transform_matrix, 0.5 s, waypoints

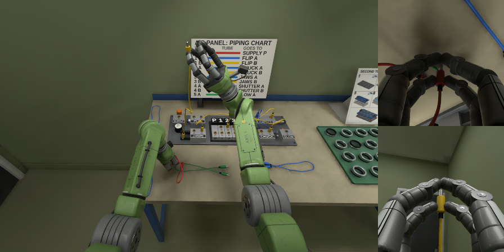R 626 -19 519, 11 64 76, 97 -23 5, 0, tips 18 -6 147, 18 6 148, -18 11 147, -18 -12 146. L 568 87 36, 14 -16 -98, 76 65 0, 0, tips 18 6 146, 18 -6 146, -18 -12 147, -18 11 147. Base. Head 0 46. Camera 116 0 743, 70 0 -72, 0 -100 0
right matrix: -0.207 0.972 0.108 0.626 -0.736 -0.227 0.638 -0.019 0.645 0.052 0.763 0.519; gripper: 0.000; thumb: 0.018 -0.006 0.147; index: 0.018 0.006 0.148; middle: -0.018 0.011 0.147; ring: -0.018 -0.012 0.146
left matrix: -0.631 0.763 0.138 0.568 0.747 0.646 -0.156 0.087 -0.208 0.005 -0.978 0.036; gripper: 0.000; thumb: 0.018 0.006 0.146; index: 0.018 -0.006 0.146; middle: -0.018 -0.012 0.147; ring: -0.018 0.011 0.147
base: 0.000 0.000 0.000
head: 0.000 0.798

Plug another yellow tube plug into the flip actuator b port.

right matrix: -0.207 0.972 0.108 0.626 -0.736 -0.228 0.637 -0.019 0.644 0.053 0.763 0.520; thumb: 0.018 0.001 0.145; index: 0.018 -0.006 0.143; middle: -0.018 0.003 0.144; ring: -0.018 -0.005 0.144
left matrix: -0.631 0.763 0.139 0.568 0.747 0.646 -0.157 0.087 -0.209 0.005 -0.978 0.036; thumb: 0.018 0.002 0.144; index: 0.018 0.000 0.143; middle: -0.018 -0.002 0.143; ring: -0.018 0.001 0.143
